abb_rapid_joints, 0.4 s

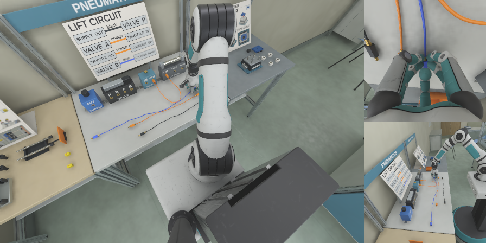R joints 27 38 105 -11 32 25, 534 -272 17, 3 -13 -99, 73 -68 11, 16, tips 0 -16 146, 17 -5 147, 8 8 145, 12 -17 93, -10 -5 145. Torso joints 664. Base. Camera -2 151 773, 41 -26 -87, -53 -85 0
MoveAbsJ [27.2,38.0,105.0,-11.1,32.4,25.0], vmax, fine, tool0;
g_MoveTo 16.2;
Set_thumb [0.0,-16.4,146.2];
Set_index [17.0,-4.8,146.5];
Set_middle [7.8,8.0,145.3];
Set_ring [12.1,-16.8,93.2];
Set_little [-10.1,-4.8,145.3];
Set_torso [664.2];
Set_base [0.0,0.0,0.0];

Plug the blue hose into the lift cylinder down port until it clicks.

MoveAbsJ [27.2,35.1,105.1,-10.1,35.0,22.0], vmax, fine, tool0;
g_MoveTo 2.4;
Set_thumb [0.0,-19.1,146.4];
Set_index [17.3,-5.5,146.6];
Set_middle [0.0,-0.2,138.9];
Set_ring [12.8,-17.2,93.7];
Set_little [0.1,0.1,139.0];
Set_base [0.2,0.1,0.0];
